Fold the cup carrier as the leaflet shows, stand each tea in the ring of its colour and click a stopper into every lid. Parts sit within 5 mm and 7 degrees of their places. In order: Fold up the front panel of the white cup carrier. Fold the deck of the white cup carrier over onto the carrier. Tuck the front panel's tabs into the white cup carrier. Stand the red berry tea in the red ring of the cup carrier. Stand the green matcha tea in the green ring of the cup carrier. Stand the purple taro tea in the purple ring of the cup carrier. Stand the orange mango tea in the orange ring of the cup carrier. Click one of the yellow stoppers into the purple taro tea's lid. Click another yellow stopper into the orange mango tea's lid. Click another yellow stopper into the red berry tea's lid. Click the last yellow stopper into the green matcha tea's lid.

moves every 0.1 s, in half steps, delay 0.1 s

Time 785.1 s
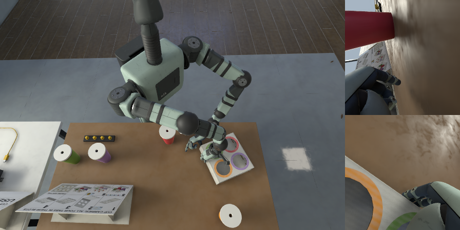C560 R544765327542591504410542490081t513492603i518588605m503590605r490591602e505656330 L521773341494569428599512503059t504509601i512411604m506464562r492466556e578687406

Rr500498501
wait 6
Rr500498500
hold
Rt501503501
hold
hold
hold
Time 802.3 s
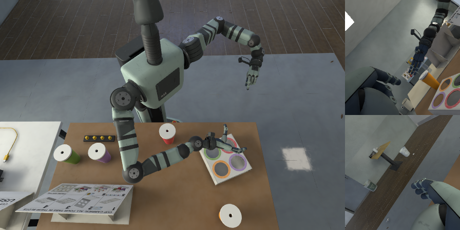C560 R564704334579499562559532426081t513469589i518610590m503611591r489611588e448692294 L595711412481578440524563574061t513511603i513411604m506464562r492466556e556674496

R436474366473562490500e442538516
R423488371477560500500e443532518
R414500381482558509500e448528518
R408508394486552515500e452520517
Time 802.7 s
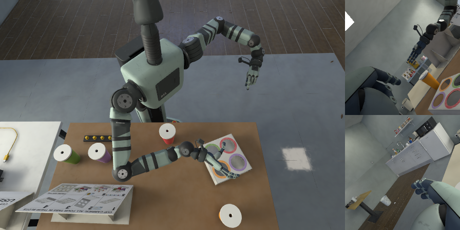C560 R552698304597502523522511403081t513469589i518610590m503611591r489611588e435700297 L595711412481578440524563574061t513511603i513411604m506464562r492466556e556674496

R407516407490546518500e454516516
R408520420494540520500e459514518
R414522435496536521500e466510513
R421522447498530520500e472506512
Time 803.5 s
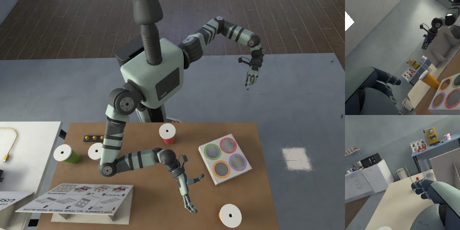C560 R519707274592528472471501404081t513469589i518610590m503611591r489611588e418704303 L595711412481578440524563574061t513511603i513411604m506464562r492466556e557674496

R475506489501506506500e493502504
Re497500502
R495500499500502500500
hold
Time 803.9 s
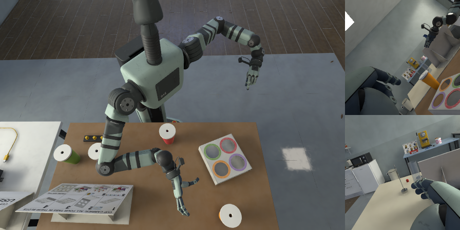C560 R512709271588534467465500406081t513469589i518610590m503611591r489611588e416704304 L595711412481578440524563574061t513511603i513411604m506464562r492466556e557674496

hold
hold
R498496501
hold
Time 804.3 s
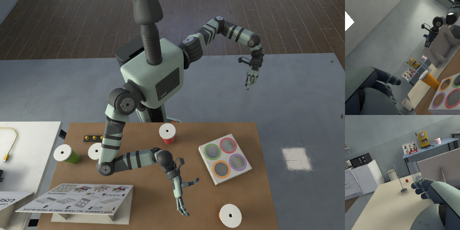C560 R512709271588534466464500407081t513469589i518610590m503611591r489611588e416704304 L595711412481578440524563574061t513511603i513411604m506464562r492466556e557674496

hold
hold
B498503497
B493510489
B486521477
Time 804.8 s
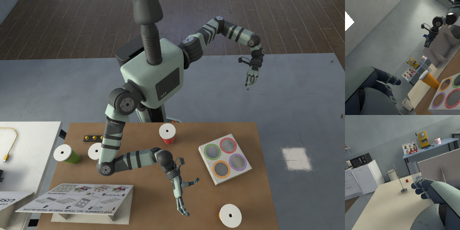C560 R512709271588534466464500407081t513469589i518610590m503611591r489611588e416704304 L595711412481578440524563574061t513511603i513411604m506464562r492466556e557674496

B478532464
B472541454
B468548447
B466553442
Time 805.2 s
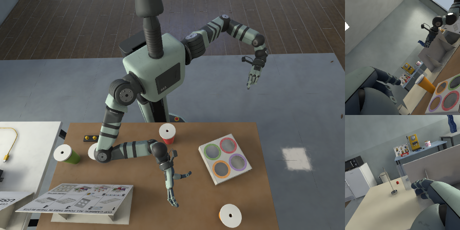C560 R503709278585534460457500410081t513469589i518610590m503611591r489611588e410704323 L596711413477578442530562572061t513511603i513411604m506464562r492466556e567674501

B465555440
B465554441
B467551444
B471544450
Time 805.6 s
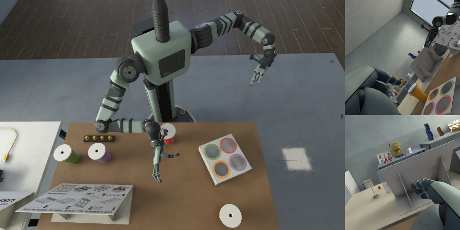C560 R486709303576534445441500419081t513469589i518610590m503611591r489611588e403704360 L603711417466578447543563565061t513511603i513411604m506464562r492466556e588674508

B476536460
B482525472
B490515484
hold
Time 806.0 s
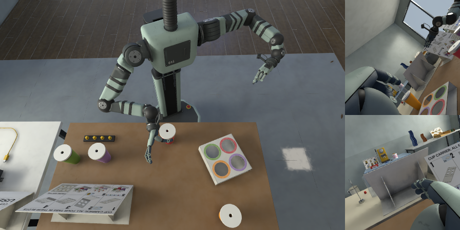C560 R478709320569534436432500427081t513469589i518610590m503611591r489611588e401704386 L608711420460578452550563559061t513511603i513411604m506464562r492466556e603674510

hold
R497502495
hold
hold
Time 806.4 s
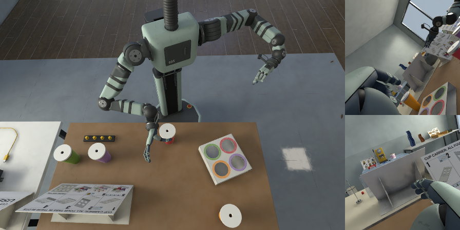C560 R477709320568534435431500428081t513469589i518610590m503611591r489611588e401704388 L607711418459578452551563559061t513511603i513411604m506464562r492466556e605674510

hold
hold
hold
hold
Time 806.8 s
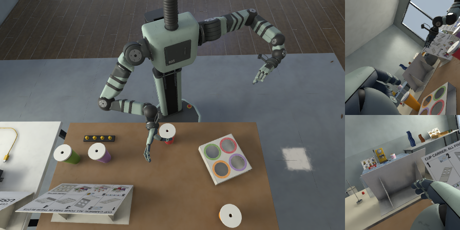C560 R477709321568534435431500428081t513469589i518610590m503611591r489611588e401704388 L608711419459578452551563559061t513511603i513411604m506464562r492466556e605674510

hold
R492500510498486501500t500501501i500499501m500499501r500499501
R483504518499474503500e412402516
R475510524502468503500i500498502r500498501
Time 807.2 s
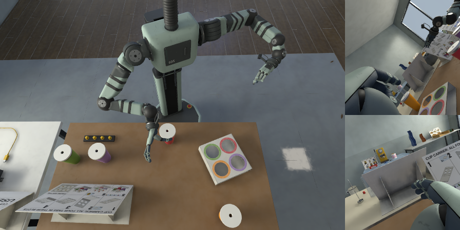C560 R477709321570534437433499425081t513469589i518610590m503610591r489611588e398701389 L608711419459578452551563559061t513511603i513411604m506464562r492466556e605674510

R473514528502460503500t500501501i500497502
R471518534503450505500t500504503i500495503m500498501r500498502
R470518535503446505500t500502502i500498501m500497502
R470516535503446505500t500502502i500497502m500499501r500497502
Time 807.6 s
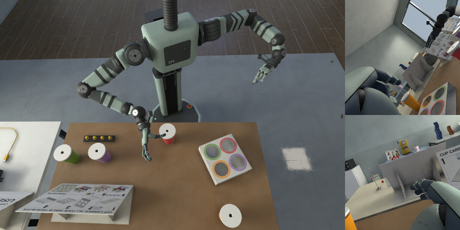C560 R473711327583536458456497410081t513471591i518607593m503609592r489609590e382679395 L607711419459578452551563559061t513511603i513411604m506464562r492466556e605674510

R470514535501446506500t500498499i500500501r500499501
R470514535501446506500t500502501i500499501m500497502r500497502
R470516535501448506500i500498501m500498501
R470518539500448504500t500509506i500494503m500496502r500497502
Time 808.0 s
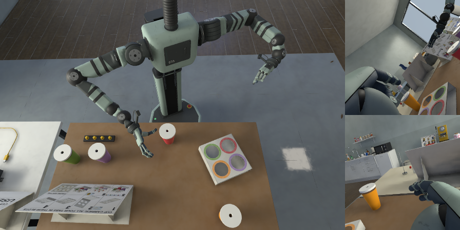C560 R468714334591540489489497401081t513472592i518605594m503608593r489607591e377665401 L608711419459578452551563559061t513511603i513411604m506464562r492466556e605674510

R471520541500446504500t500500501i500498501m500499501
R474524542500446504500t500501501i500499501m500497503r500498502
R481526535501446506500t500500501m500497503
R489528525501448506500t500504502i500497501m500498500
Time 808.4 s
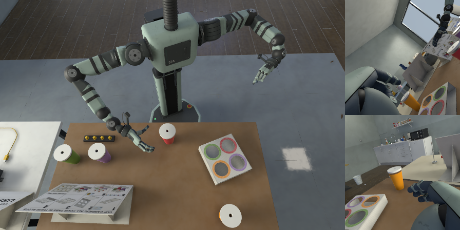C560 R462719344586544527531498405081t513475595i518601596m503604596r489604594e376663402 L607711419459578452551563559061t513511603i513411604m506464562r492466556e605674510

R497538518501464502500t500498499i500501500m500499501r500499500
R507552515500484500500t500501500i500500501
R507542512t500505502i500498501m500498501
Rt500499499i500499500m500499500
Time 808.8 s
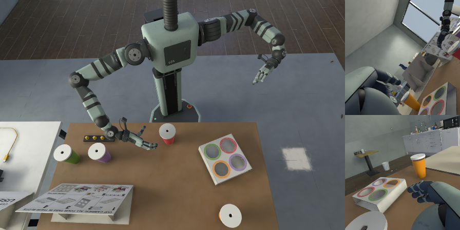C560 R461728348575545549555500416081t513476595i518602597m503602597r489602595e379670398 L608711419459578452551563559061t513511603i513411604m506464562r492466556e605674510

R499502503t500499500
Rt500498499m500501500
R498500501i500501500
hold
